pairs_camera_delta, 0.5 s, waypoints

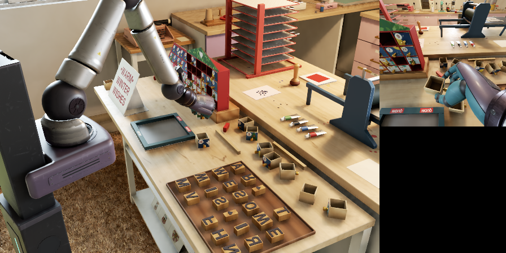R 51 -56 1489, -2 43 90, 100 -5 5, 25, tips 15 19 124, 15 73 126, 6 45 63, -10 43 55, -22 41 51. Base. Camera 788, -3 -87 -49

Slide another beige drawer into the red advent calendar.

position x=-18 y=-14 z=+52 rotation rx=+1.2 ry=+31.5 rz=+17.1 grip=-15 thumb thumb_x=+1 thumb_y=+12 thumb_z=-2 index index_x=+1 index_y=-12 index_z=-2 middle middle_x=+0 middle_y=-1 middle_z=+1 ring ring_x=+0 ring_y=+0 ring_z=+0 little little_x=+1 little_y=+0 little_z=+1
